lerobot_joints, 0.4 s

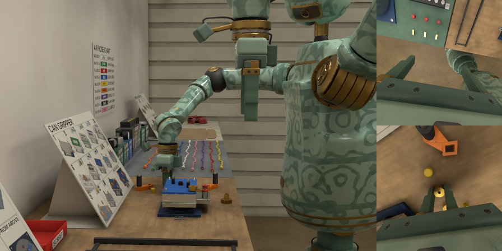R joints 99 30 -123 90 -106 68 -131, 496 -180 15, 1 0 -100, -15 -99 0, 23. L joints 28 142 -20 128 160 -84 35, 275 413 325, 0 0 -100, 0 -100 0, 110. Torso joints 354. Base. Camera 324 1140 384, 8 -99 -12, -100 -8 0
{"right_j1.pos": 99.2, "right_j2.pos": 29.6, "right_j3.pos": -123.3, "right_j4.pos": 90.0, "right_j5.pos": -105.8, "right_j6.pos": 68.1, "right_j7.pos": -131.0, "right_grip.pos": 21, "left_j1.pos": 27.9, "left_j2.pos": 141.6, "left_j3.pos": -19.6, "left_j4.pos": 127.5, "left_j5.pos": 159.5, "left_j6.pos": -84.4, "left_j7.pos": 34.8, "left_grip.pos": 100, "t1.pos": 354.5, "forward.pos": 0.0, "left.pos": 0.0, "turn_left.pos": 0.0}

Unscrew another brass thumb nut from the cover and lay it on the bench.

{"right_j1.pos": 99.1, "right_j2.pos": 29.6, "right_j3.pos": -123.4, "right_j4.pos": 89.9, "right_j5.pos": -105.9, "right_j6.pos": 68.0, "right_j7.pos": -131.0, "right_grip.pos": 35, "left_j1.pos": 27.9, "left_j2.pos": 141.6, "left_j3.pos": -19.6, "left_j4.pos": 127.5, "left_j5.pos": 159.5, "left_j6.pos": -84.4, "left_j7.pos": 34.8, "left_grip.pos": 100, "t1.pos": 354.5, "forward.pos": 0.0, "left.pos": 0.0, "turn_left.pos": 0.0}
